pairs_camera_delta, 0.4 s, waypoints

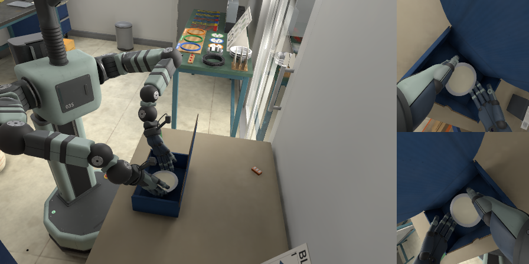R -138 137 929, 29 -37 88, 25 92 30, 25, tips 47 87 63, 22 121 81, 3 129 84, -15 123 81. L -135 122 949, 6 80 -60, -33 -55 -77, 24, tips 46 -87 62, 23 -120 81, 4 -128 87, -15 -122 82. Base. Camera 1628, 9 -78 -62

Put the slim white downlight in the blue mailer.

R: position x=-2 y=+13 z=+13 rotation rx=+0.2 ry=+0.0 rz=-0.1 grip=-1 thumb thumb_x=+1 thumb_y=+0 thumb_z=-1 index index_x=+0 index_y=-1 index_z=+1 middle middle_x=+1 middle_y=-1 middle_z=+2 ring ring_x=+0 ring_y=-2 ring_z=+3 | L: position x=-2 y=+14 z=+11 rotation rx=-0.4 ry=-0.1 rz=+0.1 grip=-1 thumb thumb_x=-1 thumb_y=+0 thumb_z=+0 index index_x=+0 index_y=+0 index_z=+0 middle middle_x=-1 middle_y=+3 middle_z=+3 ring ring_x=+0 ring_y=+1 ring_z=+0 | base forward=+0 left=+0 turn_left=+0.0
